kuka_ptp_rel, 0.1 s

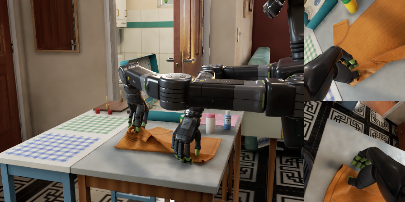R joints 96 8 -92 104 -104 69 -152, 377 107 23, -8 -25 -96, 32 91 -27, 35, tips 15 22 124, 21 72 125, 4 72 125, -12 72 122, -28 75 109. L joints 101 9 -86 53 100 -83 -48, 606 36 74, 0 36 -93, 1 93 36, 4, tips 15 -37 124, 21 -54 126, 4 -56 125, -12 -49 122, -28 -51 109. Torso joints 179. Base. Camera 97 1165 460, 37 -91 -22, -93 -37 -2

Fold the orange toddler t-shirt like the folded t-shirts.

R: PTP_REL {A1 -0.19, A2 -0.15, A3 -0.19, A4 -0.09, A5 -0.27, A6 -0.14, A7 0.11}
R: GRIP(35.0)
L: GRIP(0.6)
